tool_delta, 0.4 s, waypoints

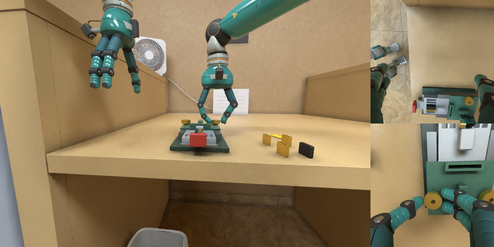R 92 48 446, 0 100 0, -100 0 9, 27, tips 0 -22 145, 12 21 147, -12 22 146. L -143 -39 351, 0 100 0, 12 0 99, 126, tips 0 75 145, 12 -74 147, -12 -74 147. Head -18 8. Camera 962, 0 14 99, 100 0 0

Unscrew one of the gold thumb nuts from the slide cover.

R500500500500500500476t500519494i500484495m500485496 L500500500
